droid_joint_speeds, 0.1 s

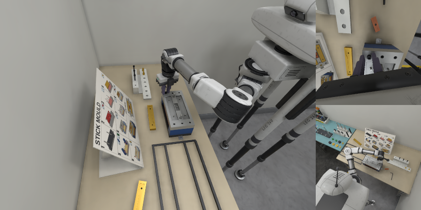R joints -45 108 84 121 71 86 -2, 626 -123 972, 1 0 -100, -96 -27 0, 21. Torso joints 613. Base. Camera 813 497 1564, -16 -65 -74, -98 18 5

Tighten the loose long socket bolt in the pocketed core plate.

[-0.01, -0.04, -0.03, 0.02, 0.05, 0.03, -2.20, 0.81, -0.006, 0.000, 0.000, 0.00]
